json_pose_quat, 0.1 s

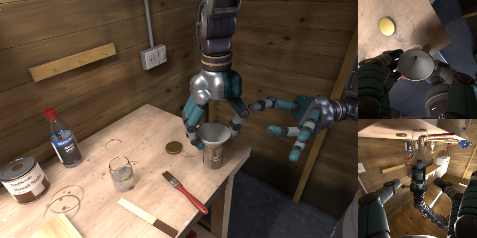R 441 -283 167, 65 76 6, -76 65 0, 109, tips 0 -70 232, 37 163 208, 0 67 235, -37 164 207. L 552 -137 143, 0 0 -100, -65 -76 0, 102, tips 0 64 233, 37 -54 235, 0 -66 235, -37 -57 235. Camera 244 362 604, 56 -60 -56, -76 -65 -7
{"right": {"position": [0.441, -0.283, 0.167], "rotation": [0.662, -0.288, 0.621, 0.305], "gripper": 0.109, "thumb": [0.000, -0.070, 0.232], "index": [0.037, 0.163, 0.208], "middle": [0.000, 0.067, 0.235], "ring": [-0.037, 0.164, 0.207]}, "left": {"position": [0.552, -0.137, 0.143], "rotation": [0.001, -0.939, 0.344, 0.001], "gripper": 0.102, "thumb": [0.000, 0.064, 0.233], "index": [0.037, -0.054, 0.235], "middle": [0.000, -0.066, 0.235], "ring": [-0.037, -0.057, 0.235]}}

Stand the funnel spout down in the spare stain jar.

{"right": {"gripper": 0.110, "index": [0.037, 0.164, 0.207], "middle": [0.000, 0.068, 0.235]}, "left": {"position": [0.552, -0.137, 0.141], "gripper": 0.085, "thumb": [0.000, 0.061, 0.233], "middle": [0.000, -0.064, 0.235], "ring": [-0.037, -0.056, 0.235]}}
